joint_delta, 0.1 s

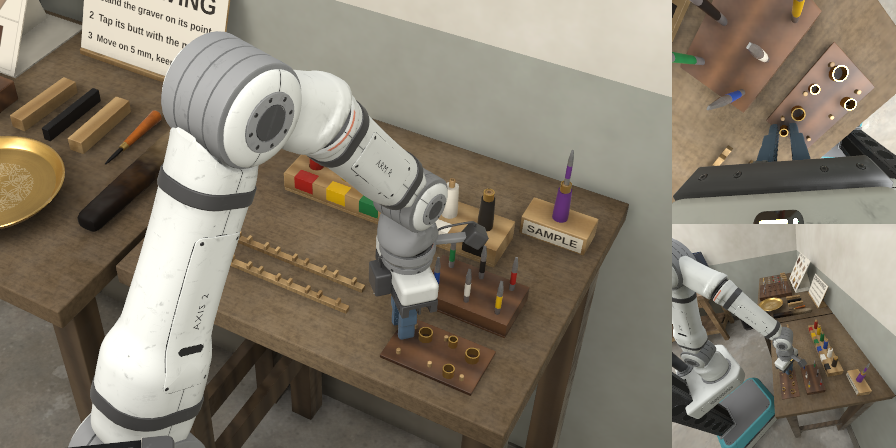R joints 50 19 123 0 37 31, 329 -326 21, 0 0 -100, -99 -15 0, 15. Torso joints 380. Base. Camera -566 -135 1039, 73 -8 -68, -12 -99 -1

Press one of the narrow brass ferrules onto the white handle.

R500500500500500500485 B500500500
